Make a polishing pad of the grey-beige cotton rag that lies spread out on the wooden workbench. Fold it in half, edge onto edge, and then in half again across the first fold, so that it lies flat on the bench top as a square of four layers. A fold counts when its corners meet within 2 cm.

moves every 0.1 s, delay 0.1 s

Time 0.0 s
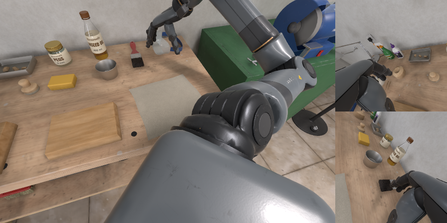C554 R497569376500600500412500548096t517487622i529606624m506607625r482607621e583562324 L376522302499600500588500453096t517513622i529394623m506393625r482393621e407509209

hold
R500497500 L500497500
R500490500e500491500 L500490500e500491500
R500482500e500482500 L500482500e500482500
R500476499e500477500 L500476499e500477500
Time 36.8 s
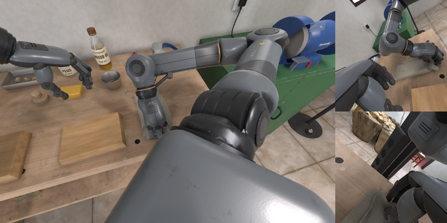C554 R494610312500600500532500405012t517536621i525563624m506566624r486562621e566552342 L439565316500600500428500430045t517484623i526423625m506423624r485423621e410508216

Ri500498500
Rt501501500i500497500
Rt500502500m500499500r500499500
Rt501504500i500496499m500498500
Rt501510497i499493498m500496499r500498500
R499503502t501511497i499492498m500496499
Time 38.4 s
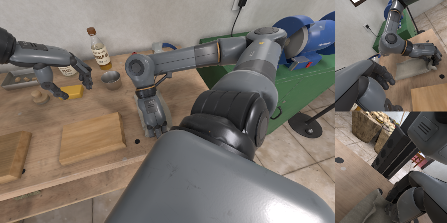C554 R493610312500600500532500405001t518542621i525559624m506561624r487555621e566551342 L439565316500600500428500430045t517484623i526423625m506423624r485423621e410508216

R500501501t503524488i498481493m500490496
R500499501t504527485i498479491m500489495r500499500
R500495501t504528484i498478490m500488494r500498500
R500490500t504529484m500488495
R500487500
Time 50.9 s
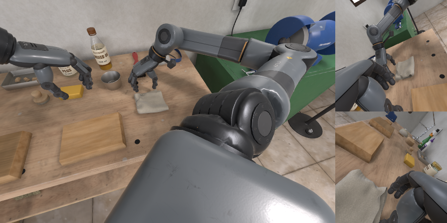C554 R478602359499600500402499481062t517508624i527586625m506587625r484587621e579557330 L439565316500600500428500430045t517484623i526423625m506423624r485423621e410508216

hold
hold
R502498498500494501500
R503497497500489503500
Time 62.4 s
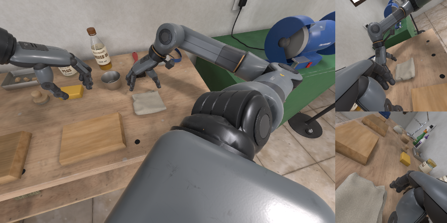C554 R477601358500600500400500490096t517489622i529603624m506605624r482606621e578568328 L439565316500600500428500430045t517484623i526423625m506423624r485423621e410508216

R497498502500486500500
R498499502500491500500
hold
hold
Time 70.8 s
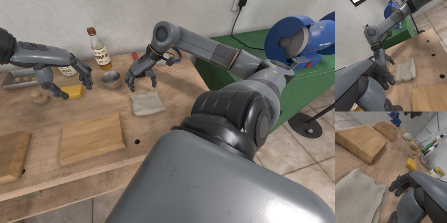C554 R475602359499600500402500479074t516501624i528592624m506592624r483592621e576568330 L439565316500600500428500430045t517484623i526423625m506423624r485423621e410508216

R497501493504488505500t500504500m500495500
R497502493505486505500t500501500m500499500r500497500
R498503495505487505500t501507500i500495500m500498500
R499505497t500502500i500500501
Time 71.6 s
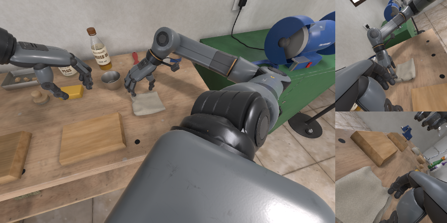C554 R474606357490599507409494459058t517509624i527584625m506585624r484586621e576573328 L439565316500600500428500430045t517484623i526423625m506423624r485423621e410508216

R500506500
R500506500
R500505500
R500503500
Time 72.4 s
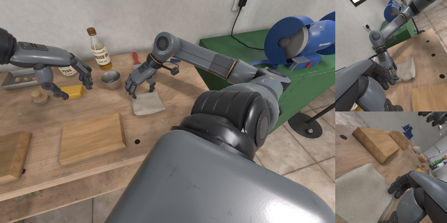C554 R474609357491599507409494459061t517508624i527585625m506585624r484586621e576573328 L439565316500600500428500430045t517484623i526423625m506423624r485423621e410508216

R498501500500502500500t500496500i500503500m500503500
R498501500t500496500m500502500
R498501500500501500500t500495500i500503500m500503500r500503500
R498501500500502500500t500495499r500502500
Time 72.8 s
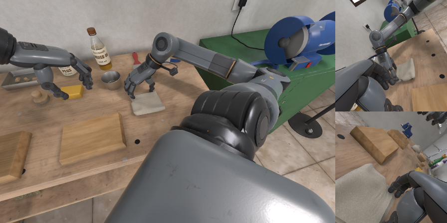C554 R473609356491599508408495461067t517505624i527588625m506588624r484589621e575573328 L439565316500600500428500430045t517484623i526423625m506423624r485423621e410508216

hold
hold
Rt501498500i500501500
hold
R500500500499500501500
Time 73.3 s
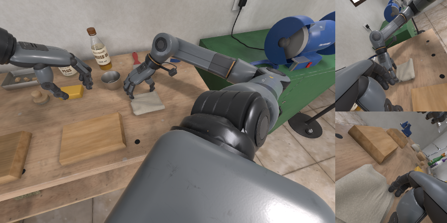C554 R473609356491599508408495462072t517501623i528590625m506590624r484590621e575573328 L439565316500600500428500430045t517484623i526423625m506423624r485423621e410508216

R501499501498500505500t501500500
R502497501496500510500t501500501i500501500
R504495501495500513500
R504495502494500514500t500501501
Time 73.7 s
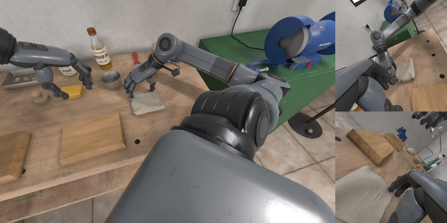C554 R473607356480598503409482463073t517501624i528591625m506590624r484590621e577578324 L439565316500600500428500430045t517484623i526423625m506423624r485423621e410508216

R502494503496501511500i500499500r500499500
R500492503498500505500t500505500i500496500m500498500r501494500
R498489501501500498500t500500499i500499500m500500501r500501500
R497486501503500492500t500501500i500498500m500499500r500499500
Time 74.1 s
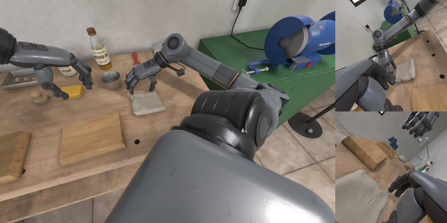C554 R473605357471596499411473464069t517503624i527589625m506590624r484587621e577582321 L439565316500600500428500430045t517484623i526423625m506423624r485423621e410508216

R497485500504500489500t500499500i500502500m500501500r500503500
R497487499504500489500r500502500
R498492499503500493500
hold
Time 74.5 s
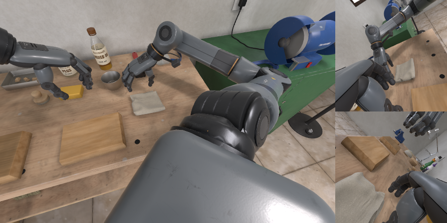C554 R473599357486599505408489462071t517503624i528590625m506590625r484590621e576572329 L439565316500600500428500430045t517484623i526423625m506423624r485423621e411508216

hold
hold
R503501501498507499500
R506503503497514498500
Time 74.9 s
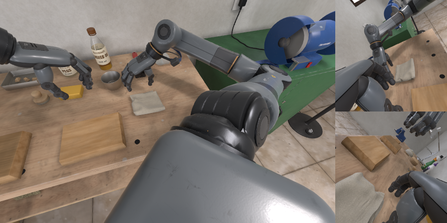C554 R473599358487599505407489466071t517503624i528590625m506590625r483591621e576571328 L439565316500600500428500430045t517484623i526423625m506423624r485423621e410508215

R507504504496517497500
R506504504496517497500
R504506502496517497500
R503507501497516498500
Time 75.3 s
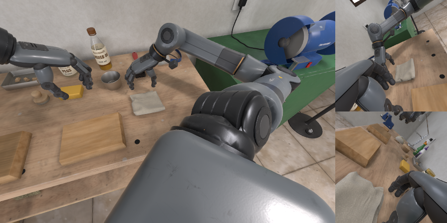C554 R476601359492600502401492491071t517503624i528590625m506590625r483591621e579570325 L439565316500600500428500430045t517484623i526423625m506423624r485423621e410508216

R502508501498512498500
R501509500498508499500
R500510500499504499500
R500510500
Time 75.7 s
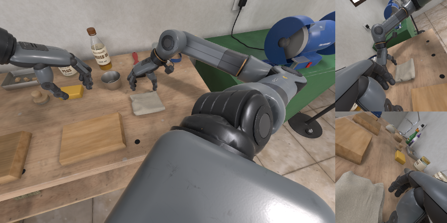C554 R476605359494600500400494505071t517503624i528590625m506590625r483591621e581569324 L439565316500600500428500430045t517484623i526423625m506423624r485423621e410508216

R500508500
R500507500
R500506500
R500506500
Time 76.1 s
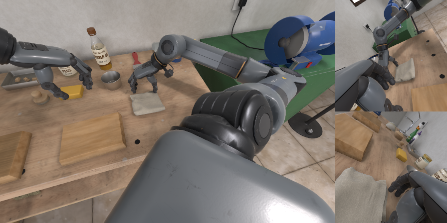C554 R476608359495600500400495505071t517503624i528590625m506590625r483591621e581570324 L439565316500600500428500430045t517484623i526423625m506423624r485423621e410508216

hold
hold
R500502500
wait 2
R500498500t500501499
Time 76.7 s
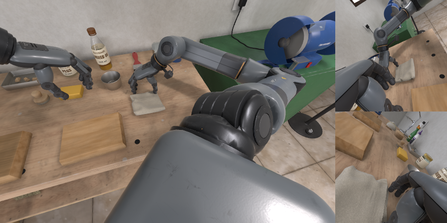C554 R476609360495600500400495505071t517503624i528590625m506590625r483591621e581570324 L439565316500600500428500430045t517484623i526423625m506423624r485423621e410508216

R500494500500499501500
R499489501500494500500
R499485502500489499500
R497485502500488499500t500499501
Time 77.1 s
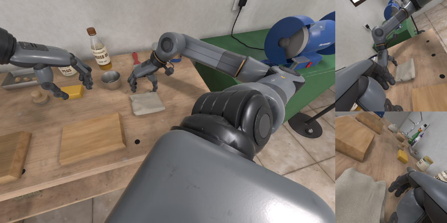C554 R476605360495600500400495496070t517504623i528590625m506590625r483591621e579569326 L439565316500600500428500430045t517484623i526423625m506423624r485423621e410508216

R495488501500489499500
R494489500500490499500
R495490500500490499500
R497494500
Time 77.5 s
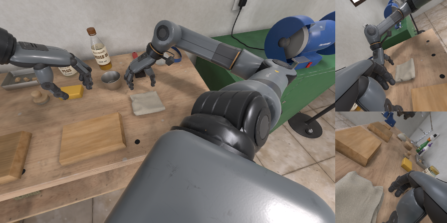C554 R474600360497600499402497481071t517503624i528590625m506590625r483591621e575567331 L439565316500600500428500430045t517484623i526423625m506423624r485423621e410508215

R499498500500498500500
hold
hold
R501503496503494502500t500501500i500497500m500497500r500497500
R501506492505488503500t500503500i500496500m500496500r500495500
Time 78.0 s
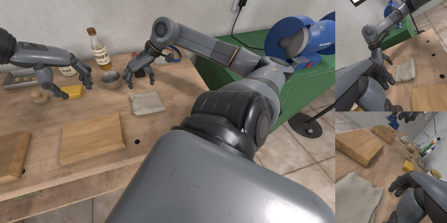C554 R474599360496600500403496478071t517503624i528590625m506590625r483591621e575567331 L439565316500600500428500430045t517484623i526423625m506423624r485423621e410508216

R502508491506486504500
R501508493506487504500t500503500r500498500
R501509496503492502500t500501500i500499500
R501510498t500507500i500495500m500497500
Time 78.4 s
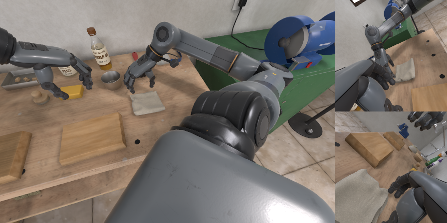C554 R474603357490599507409494459064t517506624i527586625m506587625r484586621e576571329 L439565316500600500428500430045t517484623i526423625m506423624r485423621e410508216

R501510500500500500500t500499500i500499500m500499500
R500509500t500506500i500497500m500498500
R500508499t500499500i500502500m500501500
R500506499
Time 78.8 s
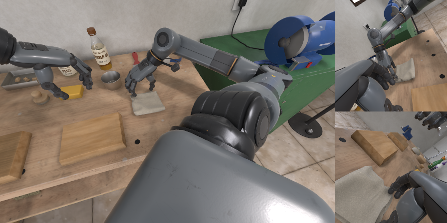C554 R474607357490599507409494459058t517509624i527584625m506585625r484586621e576572328 L439565316500600500428500430045t517484623i526423625m506423624r485423621e410508216

R500506500
R500505500
R500503500
hold
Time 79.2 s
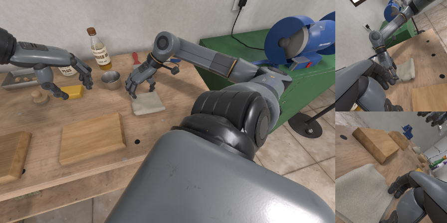C554 R474609357490599507409494459061t517508624i527585625m506586625r484586621e576572328 L439565316500600500428500430045t517484623i526423625m506423624r485423621e410508216

Rt500499499
hold
Rt500497500i500502500m500502500r500502500
R499502500t500496500
Ri500502500
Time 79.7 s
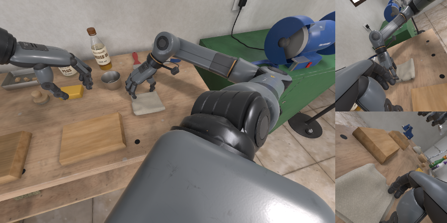C554 R474609357491599507409494459063t517507623i527586625m506587625r484588621e576572329 L439565316500600500428500430045t517484623i526423625m506423624r485423621e410508216

R499502500500500500500t500495500i500503500m500502500r500502500
R499502499t500495500m500502500
R498502499t500493500i500504500m500503500r500503500
Rt500494500i500504500
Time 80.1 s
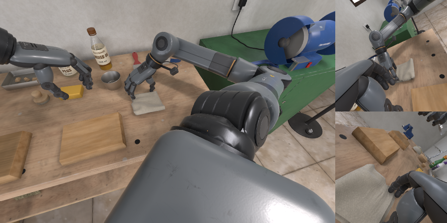C554 R473609357491599508409495459068t517504623i527588625m506589625r484589621e576572329 L439565316500600500428500430045t517484623i526423625m506423624r485423621e410508216

Rt500495500i500504500m500502500
R500502500t500496500
Ri500503500
hold
R502500501498500505500t500501500i500499500m500499500r500496500
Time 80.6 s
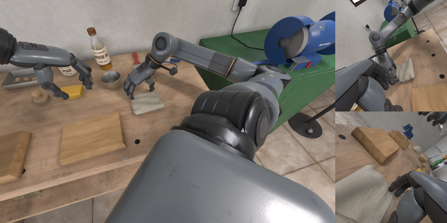C554 R473609356491599508409495459075t516500624i528593625m506591625r483591621e575572329 L439565316500600500428500430045t517484623i526423625m506423624r485423621e410508216

R503497502495500510500t501508501i500495500m500497500r500495500
R504496502494500513500t501516500i499491500m500496499
R503495502494500514500t501518500i499491500m500495499
R502494502495500510500t500496499i500503500m500503500r500505500
